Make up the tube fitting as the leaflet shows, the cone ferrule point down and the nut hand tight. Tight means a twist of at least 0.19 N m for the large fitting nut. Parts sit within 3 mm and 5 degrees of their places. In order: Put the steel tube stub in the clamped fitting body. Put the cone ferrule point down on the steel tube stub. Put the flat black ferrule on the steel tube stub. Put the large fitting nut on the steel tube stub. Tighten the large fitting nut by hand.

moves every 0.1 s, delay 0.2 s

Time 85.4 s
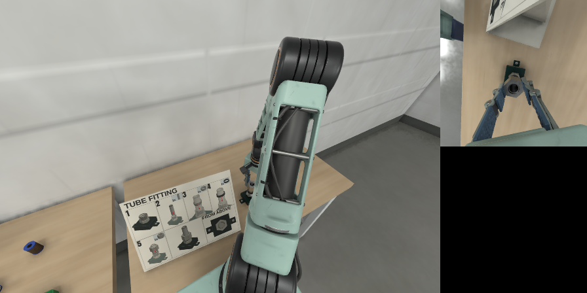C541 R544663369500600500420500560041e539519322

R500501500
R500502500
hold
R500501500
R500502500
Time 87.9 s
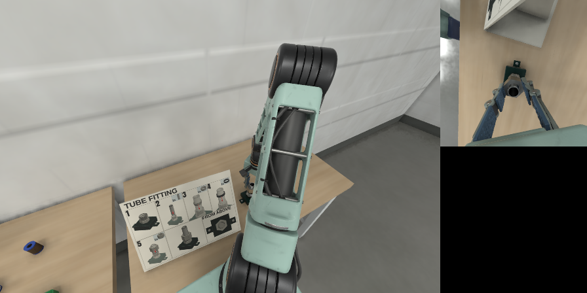C541 R544667369500600501420500560041e539521325

R500501500
R500501500
R500501500
R500502500
hold
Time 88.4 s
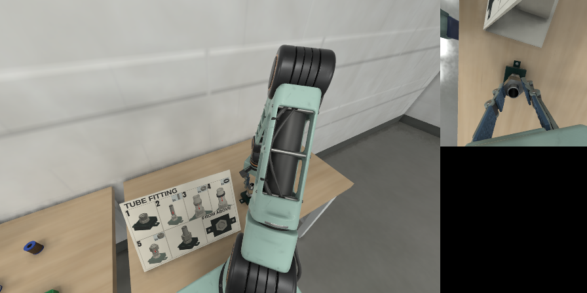C541 R544668369500600500420500560041e540522326

R500501500
R500501500
R500502500
R500502499
hold
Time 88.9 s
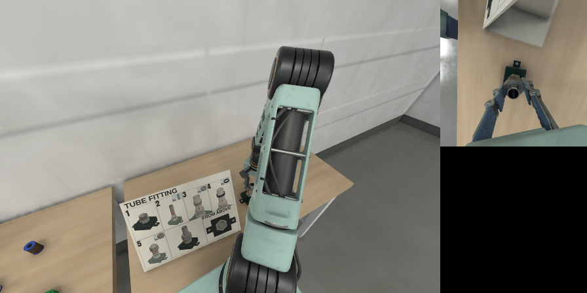C541 R544669369500600500420500560041e540523327

R500501500
R500502500
hold
R500503499
hold
R500502500
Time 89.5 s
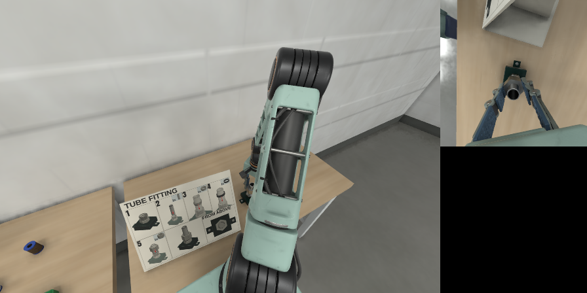C541 R544670370500600501420500560041e540523327

hold
R500501500
hold
R500500500
hold
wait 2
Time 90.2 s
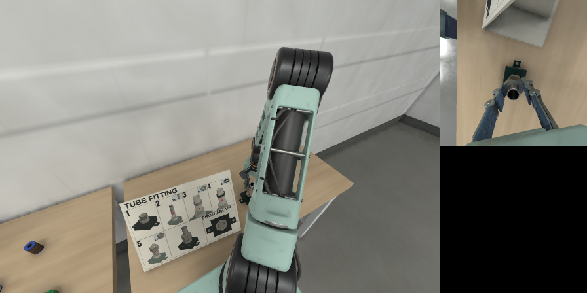C541 R544670370500600500420500560041e540523327

hold
hold
R500500501
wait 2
R499500501
R500499502
R500500502
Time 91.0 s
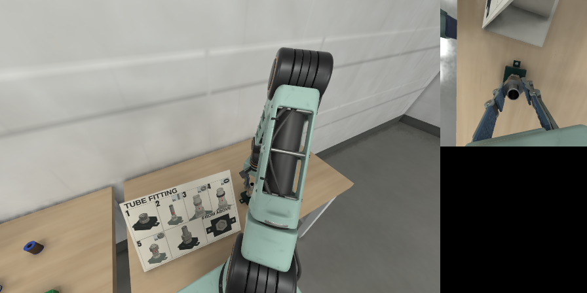C541 R544670370500600500420500560041e540523327

hold
R500501500
hold
R500501500
R500501500
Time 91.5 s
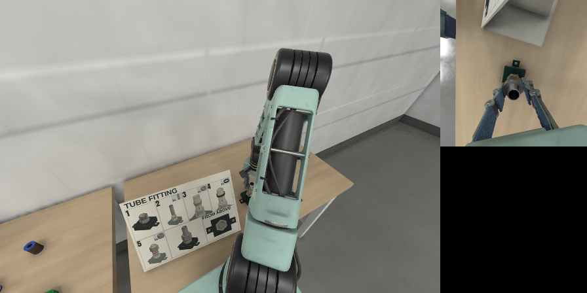C541 R544670370500600500420500560041e540523328

R500502500
R500502500
R500502500
R499502500
R499503500
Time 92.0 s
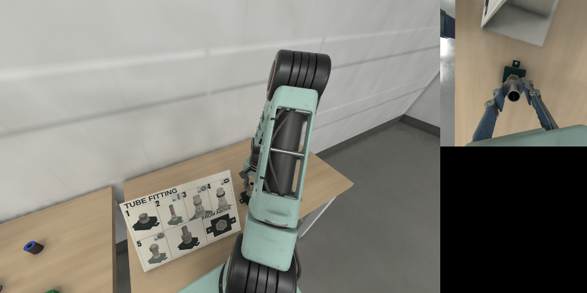C541 R544671370500600500420500560041e540524328

R500503500
R501502500
R500502500
R500502500
R500502499
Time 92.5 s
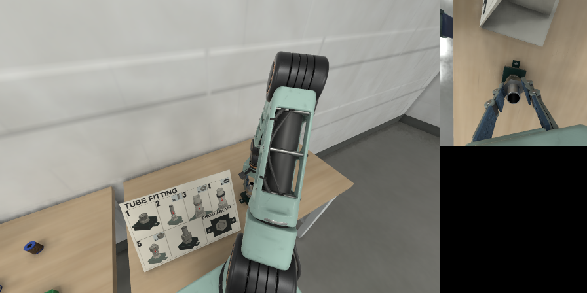C541 R544673370500600500420500560041e540525329

R500502499
R499503500
R499503500
R500500500
hold
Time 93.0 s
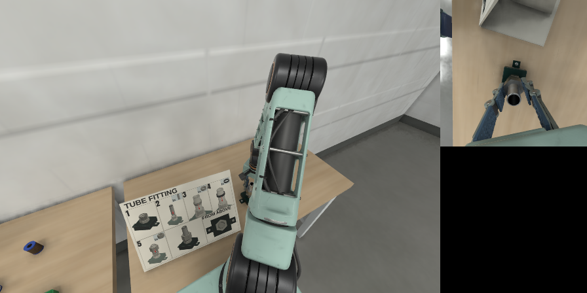C541 R544674370500600500420500560041e540526330

hold
hold
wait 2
R499500500500507500500
R499500499500525500500
R499500499500540500500
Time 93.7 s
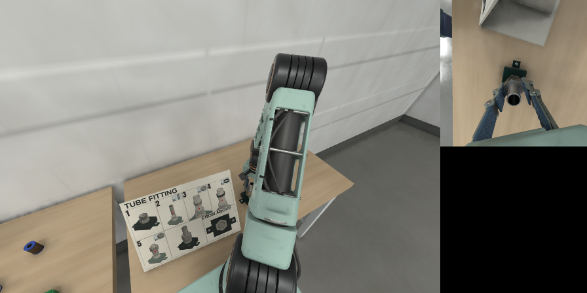C541 R544674370500600500421500561041e540526330

R499501499500545500500
R499501499500546500500
R499501499500545501500
R499501499500546501500
R499501499500546500500
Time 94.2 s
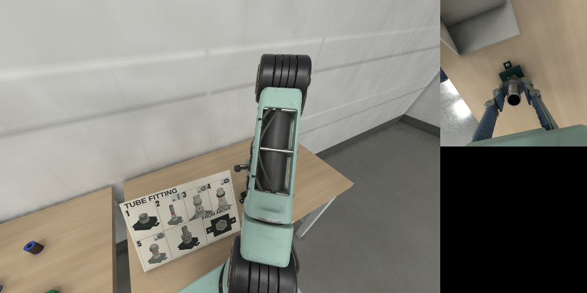C541 R544674370500600500485500599041e532526332

R499501499500546500500
R499501499500546501500
R499501499500545501500
R499501499499545500500
R499501499499545500500
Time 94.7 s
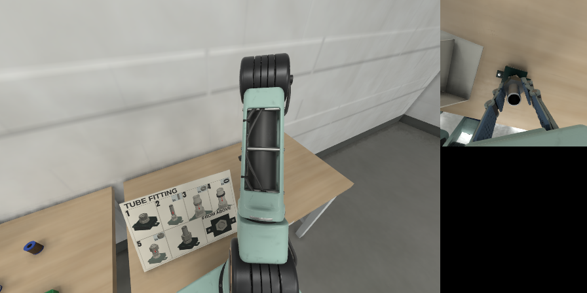C541 R544674370500600501566500575041e524527333

R499501499499545501500
R499502499500546501500
R499501499500546501500
R499501499499546501500
R499501499499545501500
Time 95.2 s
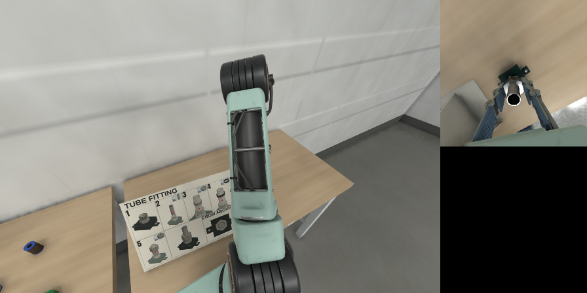C541 R544674370500600501600500497041e515529335

R499501499500538501500
R499501499500521501500
hold
hold
R500500500500500500500
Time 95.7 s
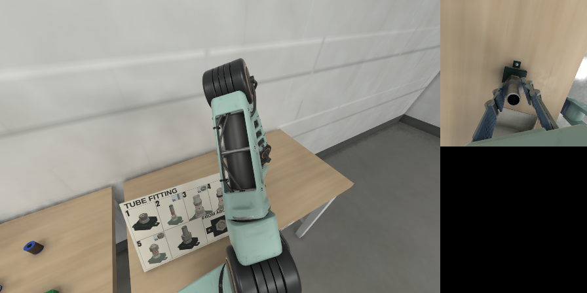C541 R544674370500600501580500440041e510531336

hold
hold
hold
R500500500500500500514
hold
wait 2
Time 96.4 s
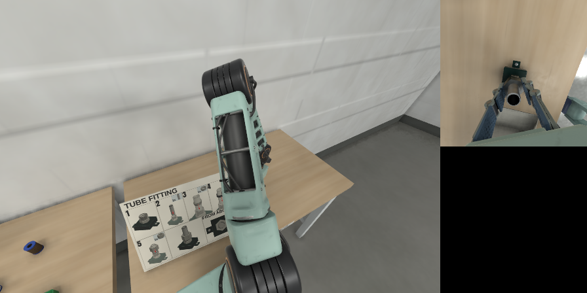C541 R544674370500600501579500439046e509531336

R500500500500499500500
R500501500500485500500
R499501499500465500500
R500501499500452500500
R500501500500449500500
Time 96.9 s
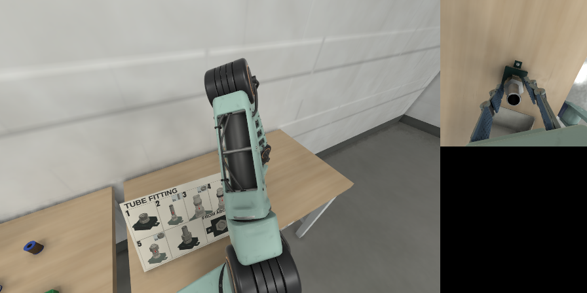C541 R544674370500600501588500453055e511531336

R500500501500449500500
R500500500500449500500
R500500500500449500500
R500500500500450500500e515497497
R500500500500449500500
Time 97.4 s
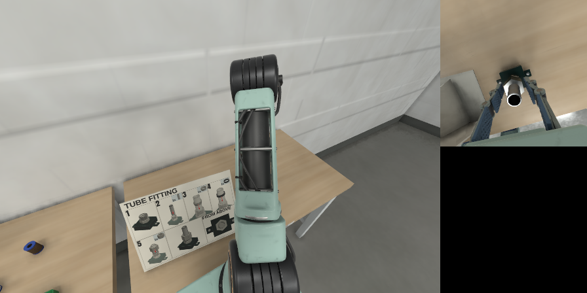C541 R544675369500600500583500555055e524527334

R500500499500449500500
R500499500500449500500
R500499500500449500500
R500500501500449500500
R500500500500450500500
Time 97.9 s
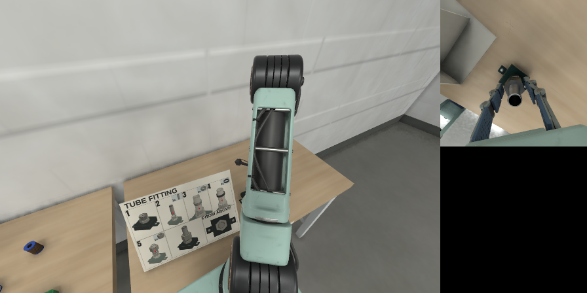C541 R544674370500600500500500600055e534526332

R500500500500449500500
R500500500500449500500
R500500500500463500500e509500498
R500500500500485500500
hold
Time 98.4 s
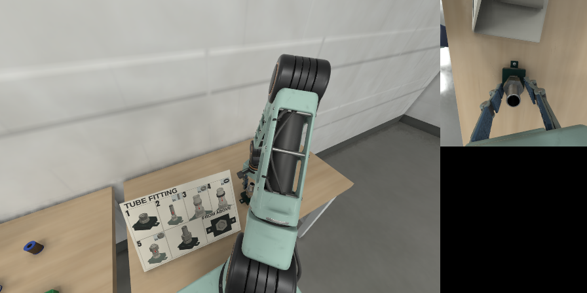C541 R544674370500600500421500562055e542526330

R500500500500500500482
hold
hold
hold
hold
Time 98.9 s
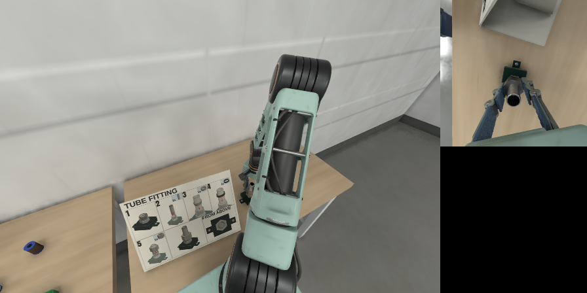C541 R544674370500600500420500560041e542526330

hold
R499500500500522500500
R499500499500544500500
R499500499500552500500
R499500499500552500500
R499500499500552500500
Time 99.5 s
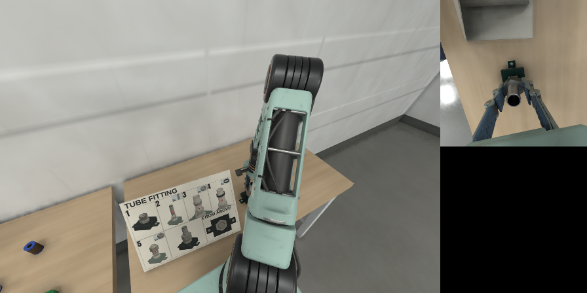C541 R544674370500600500460500592041e537526331

R499500499500551500500
R499500499500552500500
R499500499500552500500e480502503
R499500499500552500500
R499500499500552500500
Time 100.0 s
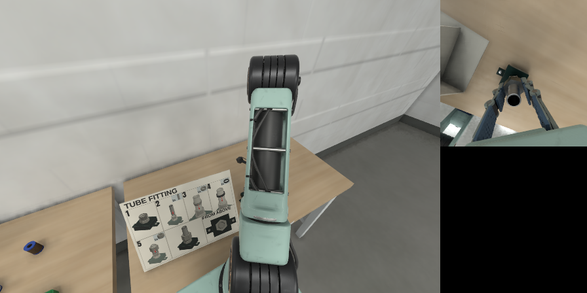C541 R544674370500600500545500589041e530526333

R499500499500552500500
R499500499500551500500e479504504
R499500499500551500500
R499500499500551500500
R499500499500552500500
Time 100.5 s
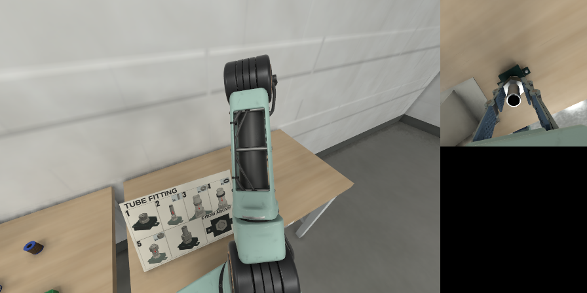C541 R544674370500600500600500502041e517529335

R499500499500549500500
R499500499500529500500
R499499499500510500500
hold
hold
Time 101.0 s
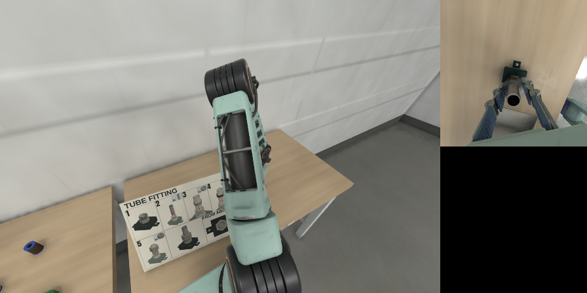C541 R544675370500600500580500440041e510531336

R499499499500500500514
hold
hold
hold
R500501500500496500500e500501501
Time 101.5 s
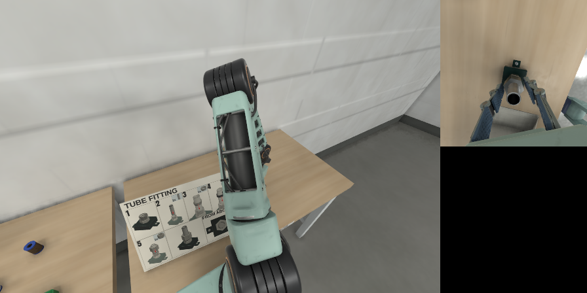C541 R544674370500600500580500440055e510531336

R500501500500478500500e507498500
R500500500500459500500
R500499500500450500500
R500500500500449500500
R500500500500449500500
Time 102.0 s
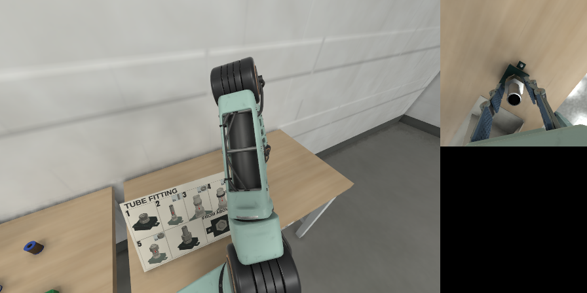C541 R544675369500600500599500488055e516529335

R501500500500449500500e518496497
R500500500500449500500
R500500500500450500500
R500500500500449500500
R500500499500449500500
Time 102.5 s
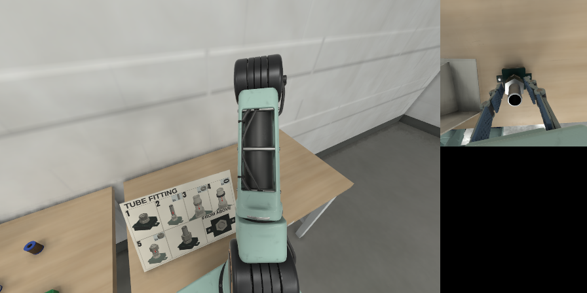C541 R544675370500600500565500576055e526527333

R500500500500449500500
R500500500500450500500
R500499500500449500500e515500496
R500500500500450500500
R500500500500449500500
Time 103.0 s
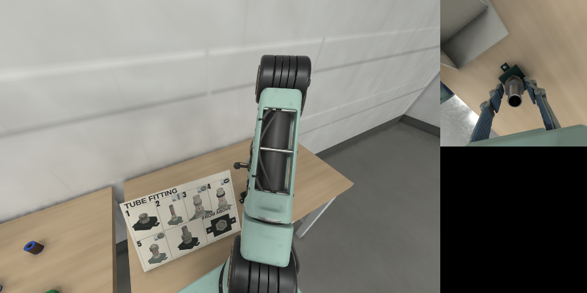C541 R544675370500600500482500598055e535526332

R501500500500453500500
R500500500500472500500
R500500500500491500500
hold
R500500500500500500482
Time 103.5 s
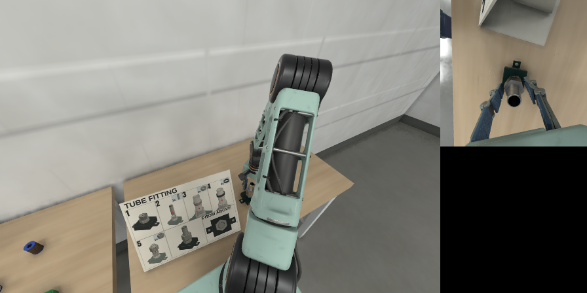C541 R544674370501600500420500560055e542526330

hold
hold
hold
hold
hold
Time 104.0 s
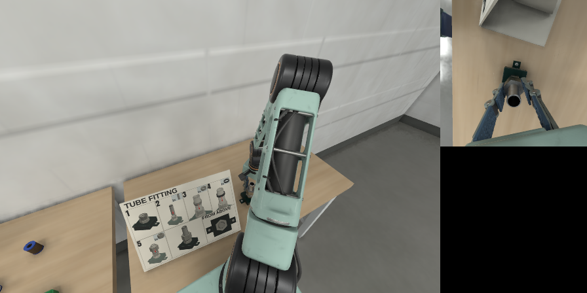C541 R544674370501600500420500560041e542526330

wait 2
R500500500500522501500
R500500500500544501500
R500500500500551500500e479499505
R500500500500551500500
R500500500500550500500
R500500499500551500500
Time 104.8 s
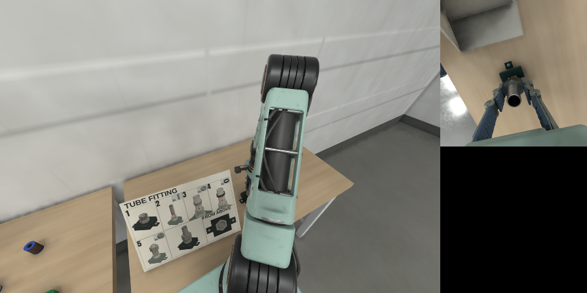C541 R544675370500600500480500598041e536526332

R500500499500551500500
R500500499499551500500
R500500499499551500500
R500500499499551500500
R500500498499551500500e478504504
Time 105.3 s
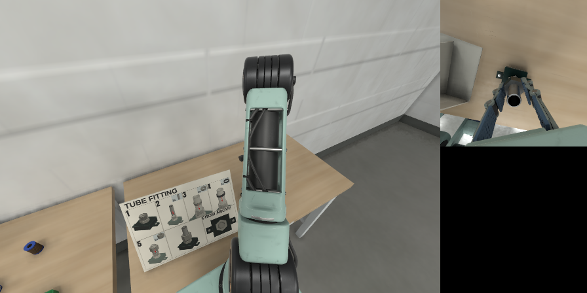C541 R544675370500600501570500572041e526527333

R500500498500550500500
R500500498500551501500
R499500498499552501500
R499500498499551501500e475508504
R499499498499546500500
